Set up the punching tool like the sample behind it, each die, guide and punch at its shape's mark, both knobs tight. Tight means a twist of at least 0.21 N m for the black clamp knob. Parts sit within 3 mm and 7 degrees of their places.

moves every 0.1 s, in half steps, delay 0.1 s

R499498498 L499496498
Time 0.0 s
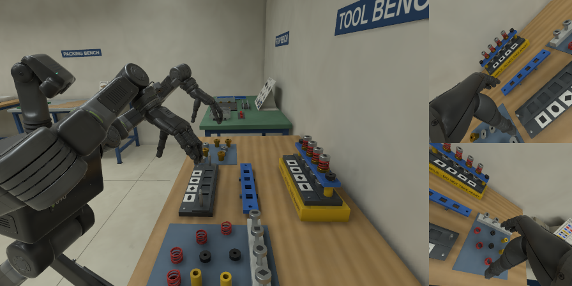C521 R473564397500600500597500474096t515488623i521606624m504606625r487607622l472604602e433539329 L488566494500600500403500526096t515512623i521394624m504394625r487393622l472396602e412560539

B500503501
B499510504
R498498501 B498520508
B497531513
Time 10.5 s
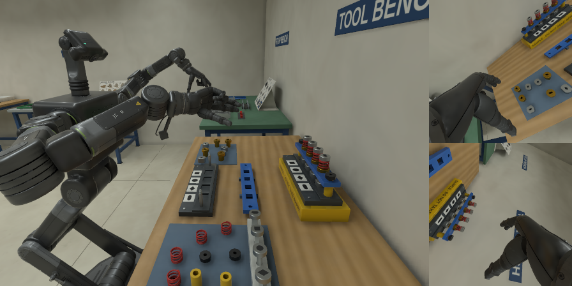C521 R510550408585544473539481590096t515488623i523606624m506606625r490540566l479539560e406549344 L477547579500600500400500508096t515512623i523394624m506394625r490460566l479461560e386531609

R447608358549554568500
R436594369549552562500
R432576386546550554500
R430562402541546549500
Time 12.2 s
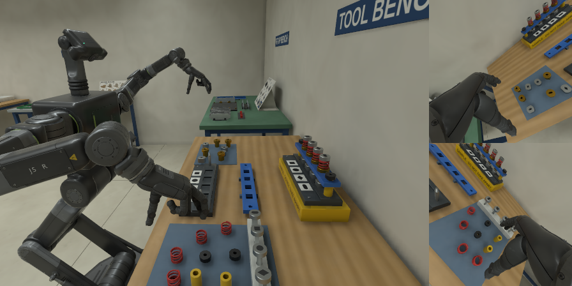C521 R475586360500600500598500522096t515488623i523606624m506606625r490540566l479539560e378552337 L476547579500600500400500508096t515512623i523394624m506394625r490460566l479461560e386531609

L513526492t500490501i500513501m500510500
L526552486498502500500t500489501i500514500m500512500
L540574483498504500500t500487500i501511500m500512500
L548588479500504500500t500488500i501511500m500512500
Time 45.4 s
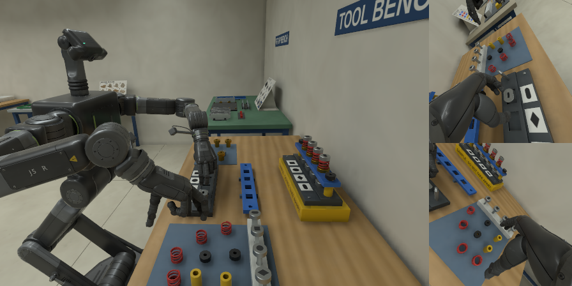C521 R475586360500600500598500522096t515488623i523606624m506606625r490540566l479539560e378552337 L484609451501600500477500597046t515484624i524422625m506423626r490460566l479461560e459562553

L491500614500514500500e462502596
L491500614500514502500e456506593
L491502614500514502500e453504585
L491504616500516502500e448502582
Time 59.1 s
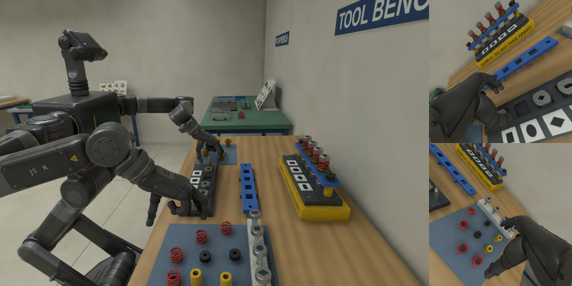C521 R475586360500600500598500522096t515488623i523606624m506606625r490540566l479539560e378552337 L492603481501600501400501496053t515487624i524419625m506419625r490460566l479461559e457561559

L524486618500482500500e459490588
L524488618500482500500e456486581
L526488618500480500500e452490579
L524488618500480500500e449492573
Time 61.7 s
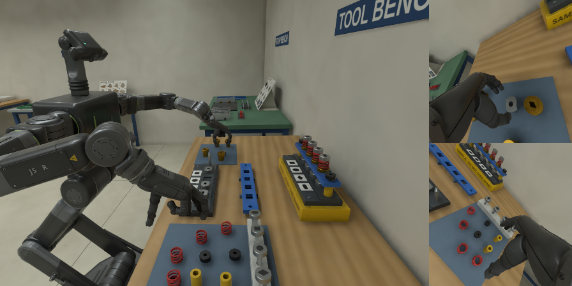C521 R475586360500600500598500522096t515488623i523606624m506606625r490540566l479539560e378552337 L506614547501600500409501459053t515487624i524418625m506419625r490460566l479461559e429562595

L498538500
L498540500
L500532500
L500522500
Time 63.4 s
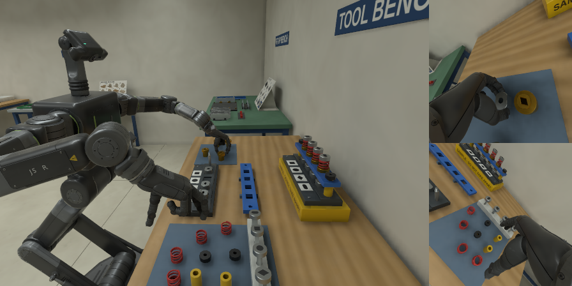C521 R475586360500600500598500522096t515488623i523606624m506606625r490540566l479539560e378552337 L506625547500600500410500457034t515477624i524428625m506428625r490460563l479461557e430566594

Lr500500497l501499498
Lr500500497l500500498
L500496500t501474492i499513496m500514495r500500497l500500498
L498486500t501476493i499511497m500513496l500500498
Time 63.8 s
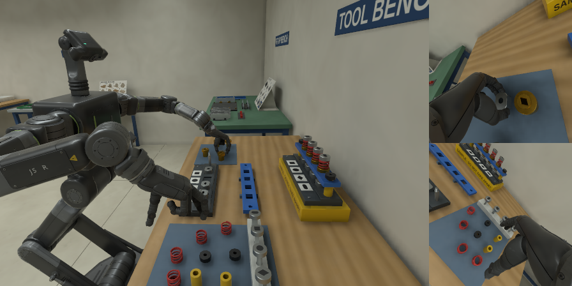C521 R475586360500600500598500522096t515488623i523606624m506606625r490540566l479539560e378552337 L506625547500600500410501456034t515477624i524429626m506428625r490460560l479460554e430566594

L498474500r500499497l500499498
L500458500t502474492i498512497l500499498
L500444500t502476493i498511497e502476502
L500442500t503473492i498513497m499515495r499499499l500499499e502474502
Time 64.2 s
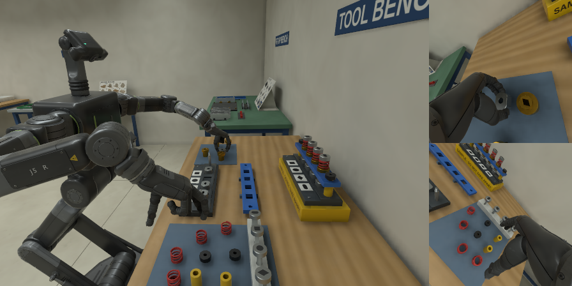C521 R475586360500600500598500522096t515488623i523606624m506606625r490540566l479539560e378552337 L507620547500600500410501457034t514478624i524429625m507428626r490459557l478459552e430564595

L498450500t503470490i498515496m499517494
L498468500t504467488i498516495m499518493r500498499
hold
Li498516496
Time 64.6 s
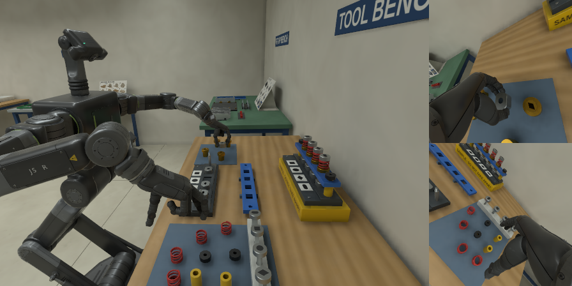C521 R475586360500600500598500522096t515488623i523606624m506606625r490540566l479539560e378552337 L506611546500600500410501457033t515477624i524429625m506428625r490458556l478458551e430561595

hold
hold
L497476490500506500500
L493458475500516500500
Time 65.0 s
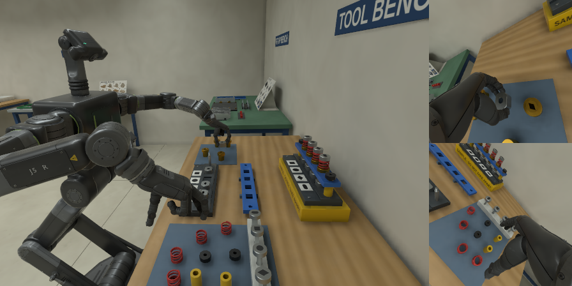C521 R475586360500600500598500522096t515488623i523606624m506606625r490540566l479539560e378552337 L507611546500600500410500457033t515477624i524429625m506428625r490457556l478458551e430561595

L484450444500528500500
L474462415500538500500
L472470395500548500500
L471476391500556500500e527492478
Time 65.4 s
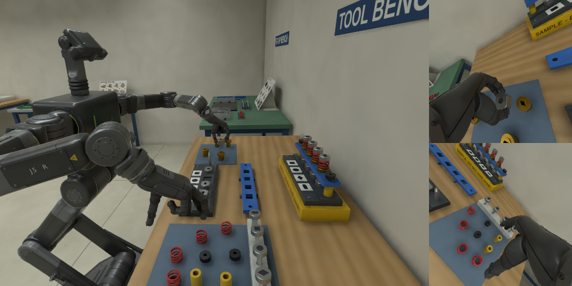C521 R475586360500600500598500522096t515488623i523606624m506606625r490540566l479539560e378552337 L503603534500600500403501476033t515477624i524429625m506428625r490457556l478458551e433559592

L472480393500560500500e527490478
L470482393500564500500e529494474
L470482393500566500500e531496472
L472482393498568500500e534496465
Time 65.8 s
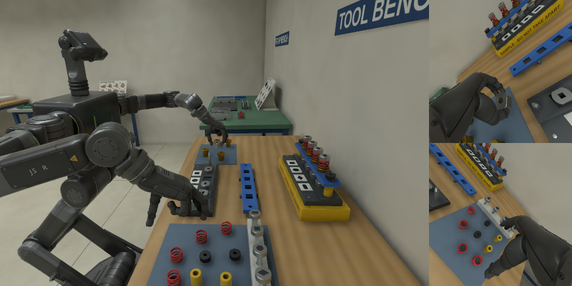C521 R475586360500600500598500522096t515488623i523606624m506606625r490540566l479539560e378552337 L498600512500600501402500517033t515477624i525429625m506428625r490457556l478458551e439558587

L472480393498568500500e537496459
L472480393498566500500e540498452
L470484393498564498500e541498446
L472494395500562498500e541502444
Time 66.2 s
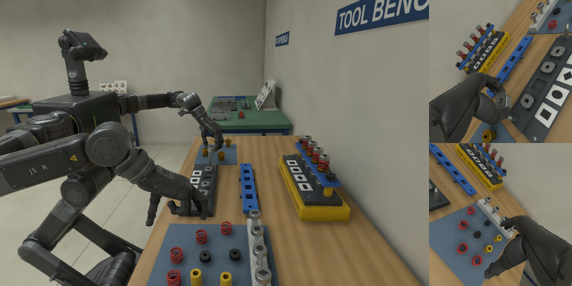C521 R475586360500600500598500522096t515488623i523606624m506606625r490540566l479539560e378552337 L492597491500600501420500559033t515477624i525429625m506428625r490457556l478458551e447557578

L473520405500558500500
L477550420500552500500
L486576455498542500500t502468488i497517495
L494584483498536500500
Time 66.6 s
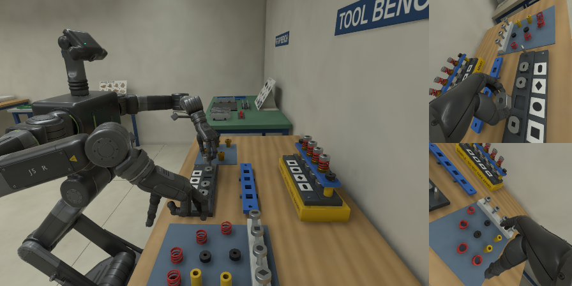C521 R475586359500600500598500522096t515488623i523606624m506606625r490540566l479539560e378552337 L487603472501600501448500585033t515477624i525429625m506428625r490457556l478458551e453562568

L498574502498522500500
L499552504498512500500
L499526504
hold
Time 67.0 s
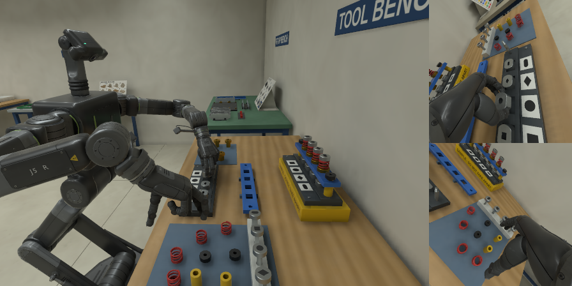C521 R475586360500600500598500522096t515488623i523606624m506606625r490540566l479539560e378552337 L487616472500600500461500592033t514477624i524429625m506428625r490457556l478458551e452569568

L498498502500500498500
L498496502
hold
L498498502499498496500
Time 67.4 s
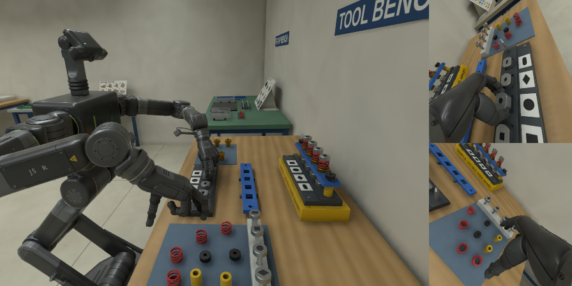C521 R475586360500600500598500522096t515488623i523606624m506606625r490540566l479539560e378552337 L487617472501600500461501592033t514477624i524429625m506428625r490457556l478458551e452569568

L497500504498496488500
L495502505500496484500
L493504505500498482500e493502511
L494506503498500486500e497502504
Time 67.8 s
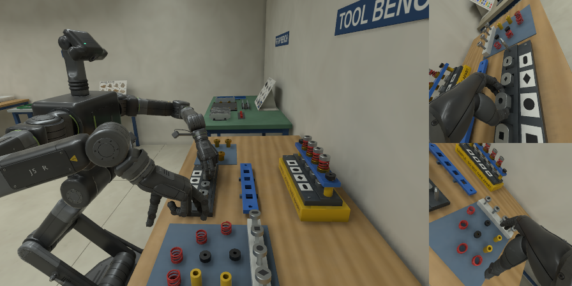C521 R475586360500600500598500522096t515488623i523606624m506606625r490540566l479539560e378552337 L487618472509600500459504591033t514477624i524429625m506428625r490457556l478458551e450570570

L496506503
L496504503
L496500503
L494500501
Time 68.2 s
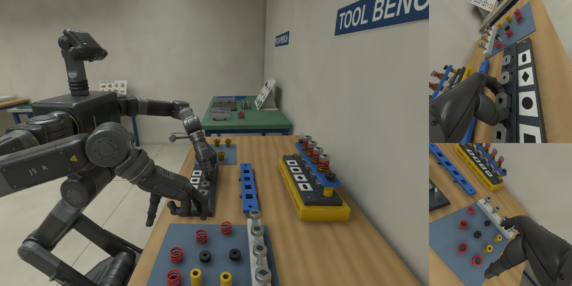C521 R475586360500600500598500522096t515488623i523606624m506606625r490540566l479539560e378552337 L487619472513599499460507591033t514477624i524429625m506428625r490457556l478458551e450570571

L492498501
L494498501500500502500
L496498503501500504500
L498500502501500508500
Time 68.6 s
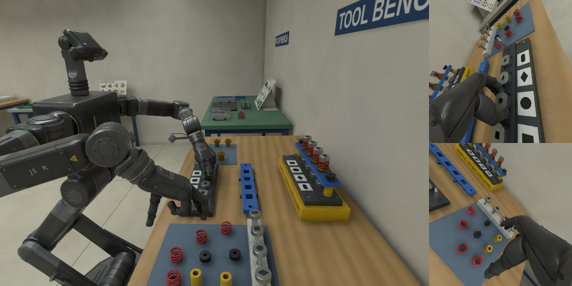C521 R475586360500600500598500522096t515488623i523606624m506606625r490540566l479539560e378552337 L486620472513599499459506591033t514477624i524429625m505428625r490457556l478458551e450570570

L500502502501500510500
L502504502502500512500
L504502501502500512500
L504502501499502510500
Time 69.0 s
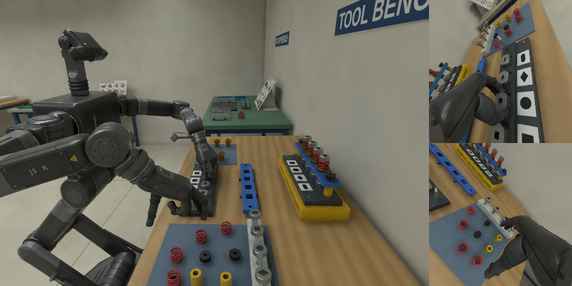C521 R475586360500600500598500522096t515488623i523606624m506606625r490540566l479539560e378552337 L486621472506600500459503591033t514477624i523429625m505428625r490457556l478458551e451570569

L502502502499500506500
L500502502501500504500
hold
hold
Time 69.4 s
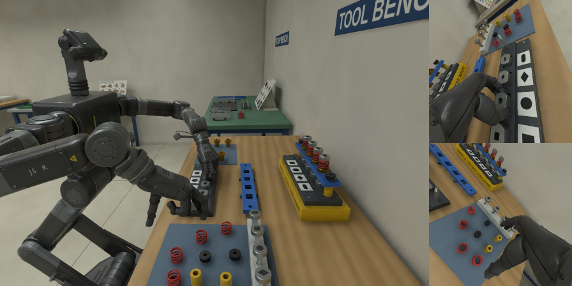C521 R475586360500600500598500522096t515488623i523606624m506606625r490540566l479539560e378552337 L487621472501600500459501591033t514477624i524429625m505428625r490457556l478458551e451570568

L498504502t502475493i499512497m500514496
Lt501491498i500504499m500505499
Lt500501500i500499500m500499500
Lt500501500i500499500m500499500
Lt500501500i499498500m500498500
Lt500502500i500497500m500497500
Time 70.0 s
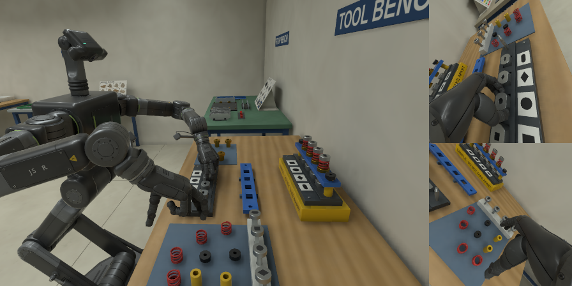C521 R475586360500600500598500522096t515488623i523606624m506606625r490540566l479539560e378552337 L487621472501600500459501591037t514480624i524428625m505427625r490457556l478458551e451570568

Lt500506500i500494500m500494500r500501501l500501501
Lt501506500i500493500m501494500r500501502
Lt501506500i500493500m501495500r500502506l501502505
Lt502504501i500495501r500501504l501501504
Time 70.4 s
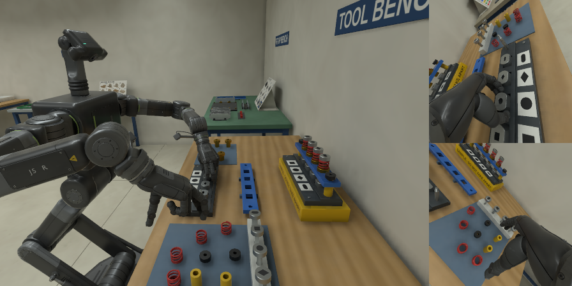C521 R475586360500600500598500522096t515488623i523606624m506606625r490540566l479539560e378552337 L487621472501600500459501591048t514484624i524421625m506421625r490459559l478460553e451570568

L498500502i500496501
L498490502t501499500i500499500r500501505l500501505
L498474502t500492500i500503500m500503500l500501503
L500454502t501484498i499508499m500507499r499500500l500499500
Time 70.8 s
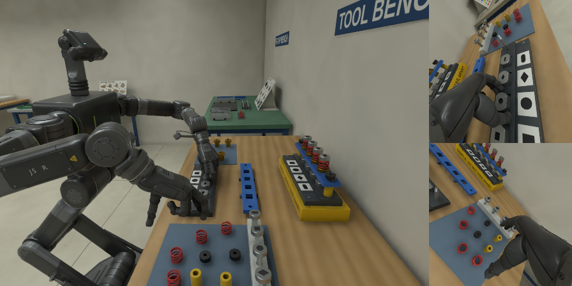C521 R475586360500600500598500522096t515488623i523606624m506606625r490540566l479539560e378552337 L487619472501600500459500591048t515483624i524420625m506420625r491460565l479461559e452569568

L498444502t501479496i499511499m500511498r500500497l501499497
L498448502t500504500i500501500m500501500r500500502l500500502
L496460503t499513502i501496501m500496501r500500502l500500502
L498478502r500500502l500500502
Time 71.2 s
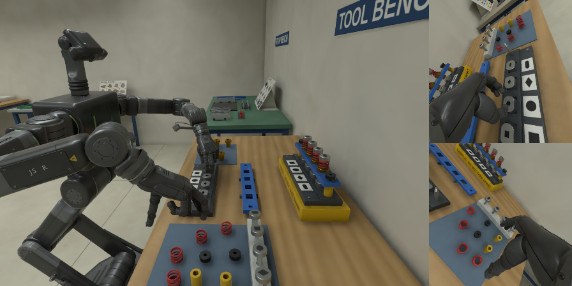C521 R475586360500600500598500522096t515488623i523606624m506606625r490540566l479539560e378552337 L487609472502600500459500591038t516478624i523425625m506425625r490460565l478461559e452565568

L498490502r500500501
hold
hold
hold
R519512493500494500500t500505501i500491501m500494500 L499492526500496500500e490490519
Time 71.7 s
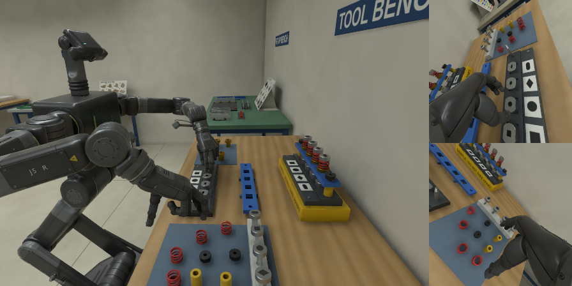C521 R475586360500600500598500522096t515488623i523606624m506606625r490540566l479539560e378552337 L487608472501600500459500591045t515483625i524423626m506423625r490460566l479461559e452564568

R542528484500486500500t500511501i500486501m500489500 L503486554500492500500e479484539
R568544477500474500500t500511501i500487500m500488500 L505478584500486500500
R583552473500464500500t500512500i501489500m500488500 L505478600498484500500
R589558470500460500500t500512500i501488500m500488500 L505474612498478500500
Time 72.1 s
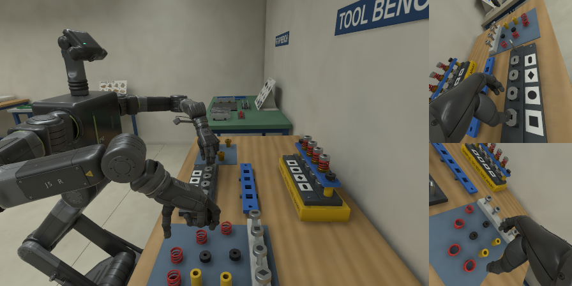C521 R487594355500600501593500537074t515501624i524589625m506592625r490540566l479539560e389555338 L488605486502600500452501588045t515483625i524423626m506423625r490460566l479461559e446562579

R583556471500464498500t500512500i500488500m500488500 L505476614500476500500
R562546478500476498500t500512500i500490500m500488500 L505474610500474502500
R540536485498486498500t500510500i500495500m500495500 L505474610500472502500
R517518492t500503500i500497500m500495500 L505472610500470500500e433476555
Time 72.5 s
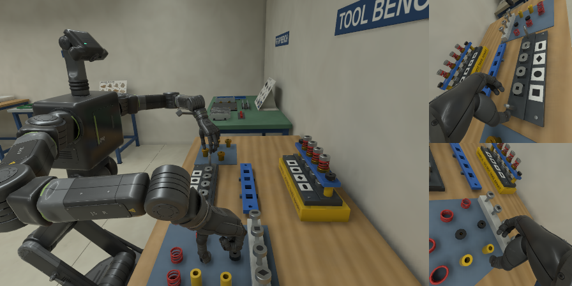C521 R500604350499600501585500553046t515516624i524575625m506578625r490540566l479539560e406560344 L489600508501600500437501578045t515483625i524423626m506423625r490460566l479461559e433559593

Rt500503500m501496500e508498503 L505470612500468500500
Ri500498500m500498500 L505470612500468500500
Rt500511498i499494499m500495498r500500498l500501498 L505472610500468502500
Rt500502500i500499500m500499500r499500500l501500500 L505474610500470502500
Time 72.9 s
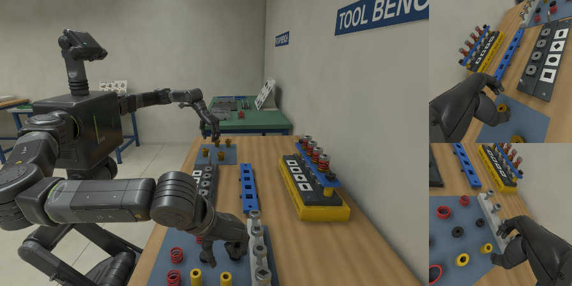C521 R501605350500600500584500554037t515521624i524572625m506574625r490540566l478539559e407559345 L490595530501600500422501562045t515483625i524423626m506423625r490460566l479461559e419555602

Rt500498500i500502500r500500501 L505472610500472500500
Rm500502501r500500501l500500501 L505470612502472500500
L504472608502474500500
L504474604500478500500
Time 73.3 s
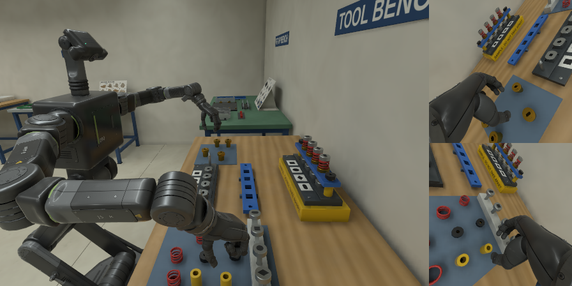C521 R501605350500600500584500554040t515519624i524574625m506574625r490540566l479539560e407559345 L492590551501600500411501546045t515483625i524423626m506423625r490460566l479461559e407553607

L503476596500482500500
L500480579500488500500
L502484558500492500500
R500498500 L500490530
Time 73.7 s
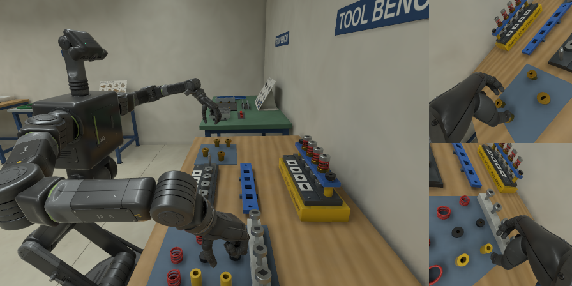C521 R501605350500600500584500554040t515519624i524574625m506574625r490540566l478539560e407559345 L492586567501600500407501538045t515483625i524423626m506423625r490460566l479461559e400552609

hold
hold
hold
hold
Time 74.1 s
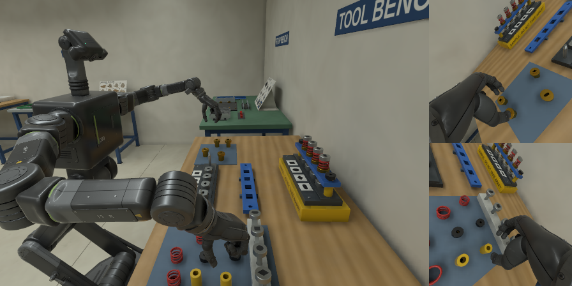C521 R501605350500600500584500554040t515519624i524574625m506574625r490540566l478539560e407559345 L492585569501600500407501537045t515483625i524423626m506423625r490460566l479461559e400552609

hold
R498496500
hold
R498496500
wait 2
R498516500
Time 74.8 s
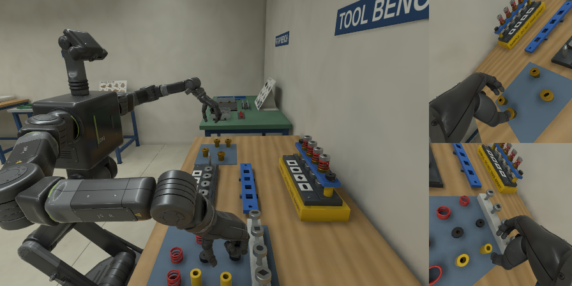C521 R501605350500600500584500554040t515519624i524574625m506574625r490540566l478539560e407559345 L492585569501600500407501537045t515483625i524423626m506423625r490460566l479461559e400552609

R496534499
R496554499
R498560498
R498558500
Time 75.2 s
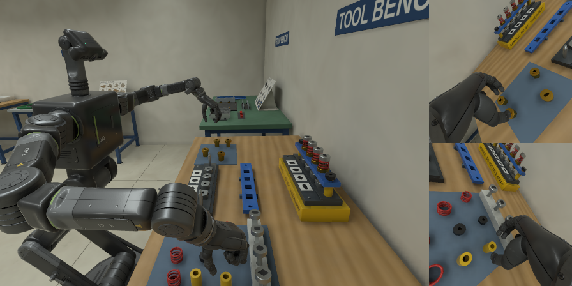C521 R501614350500600500584500554040t515519624i524574625m506574625r490540566l478539560e406563345 L492585569501600500407501537045t515483625i524423626m506423625r490460566l479461559e400552609

R498548500
R500532500
R500520500
R500506500
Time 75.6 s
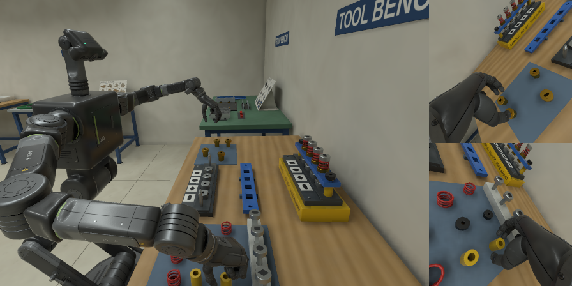C521 R501621350500600500584500554040t515519624i524574625m506574625r490540566l478539560e407566346 L492585569501600500407501537045t515483625i524423626m506423625r490460566l479461559e400552609

hold
hold
Rt500506500i500495500m500494500
Rt500511500i500489500m500489500
Rt500511500i500489500m500488500
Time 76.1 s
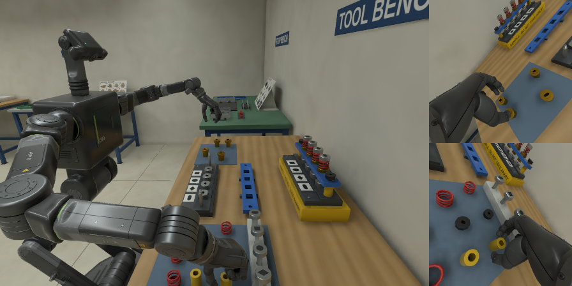C521 R501622350500600500584500554029t515524624i524569625m506569626r490540566l478539560e407566346 L492585569501600500407501537045t515483625i524423626m506423625r490460566l479461559e400552609

Rt500501500i500499500m500499500
Rt500503499i500501500m500500499r500500499l501500499
Rt501509498i499499499m500497498r500500497l501500497
Rt501514496i499493498m500492497
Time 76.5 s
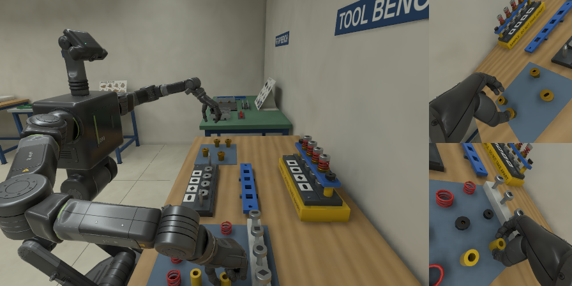C521 R501622350500600500584500554021t515529624i523565625m506566625r490540565l479539558e407566346 L492585569501600500407501537045t515483625i524423626m506423625r490460566l479461559e400552609

Rt501512497r500500497l501500497
Rm500492497r500500497
Rt500506498i500497499m500494498r500500497l500500498
R498496500r500500497l500500498
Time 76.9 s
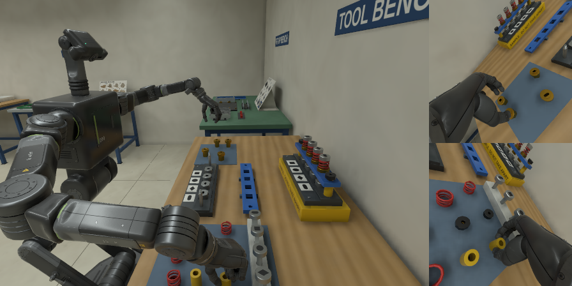C521 R501622350500600500584500554019t516530624i524564625m506565625r490540561l479539555e407566346 L492585569501600500407501537045t515483625i524423626m506423625r490460566l479461559e400552609

R498494500t500507498r500500497l500500498
R498480498i499498500m500495499r500501497l500501498
R500458500e497480496
R500432500e497470494
